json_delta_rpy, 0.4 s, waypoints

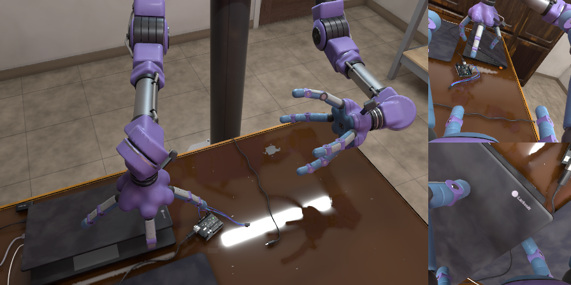R 736 -386 82, -6 -9 -99, 100 5 -7, 115, tips 0 -67 179, 146 0 157, 0 67 179, -145 0 158. L 659 30 226, 2 -100 -7, -38 -7 92, 195, tips 0 110 179, 110 0 179, 0 -109 179, -110 0 179. Camera 1271 -327 904, -67 14 -73, 20 98 1

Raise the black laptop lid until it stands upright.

{"right": {"position": {"x": -13.0, "y": -1.5, "z": -1.0}, "thumb": {"thumb_x": 0.0, "thumb_y": 0.2, "thumb_z": 0.0}, "index": {"index_x": 0.2, "index_y": 0.0, "index_z": -0.2}, "middle": {"middle_x": 0.0, "middle_y": -0.4, "middle_z": 0.0}, "ring": {"ring_x": -0.3, "ring_y": 0.0, "ring_z": -0.2}}, "left": {"position": {"x": 0.1, "y": 0.1, "z": 0.0}, "thumb": {"thumb_x": 0.0, "thumb_y": 0.1, "thumb_z": -0.1}, "index": {"index_x": 0.1, "index_y": 0.0, "index_z": 0.0}, "middle": {"middle_x": 0.1, "middle_y": -0.9, "middle_z": 0.1}, "ring": {"ring_x": -0.1, "ring_y": 0.0, "ring_z": 0.0}}}
